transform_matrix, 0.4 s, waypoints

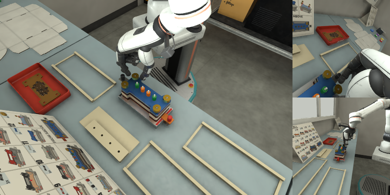R 434 377 103, 0 0 -100, 62 -78 0, 18, tips 21 39 177, 22 94 178, 9 63 102, -14 57 93, -31 56 81. Base. Camera 632 753 561, -32 -48 -82, -85 53 2
matrix: 0.781 0.625 0.000 0.434 0.625 -0.781 0.001 0.377 0.001 -0.001 -1.000 0.103; gripper: 0.018; thumb: 0.021 0.039 0.177; index: 0.022 0.094 0.178; middle: 0.009 0.063 0.102; ring: -0.014 0.057 0.093; little: -0.031 0.056 0.081
base: 0.000 0.000 0.000

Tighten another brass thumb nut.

matrix: 0.747 0.664 -0.001 0.434 0.664 -0.747 0.001 0.384 0.000 -0.001 -1.000 0.138; index: 0.021 0.094 0.178; middle: 0.009 0.062 0.105; little: -0.030 0.056 0.084
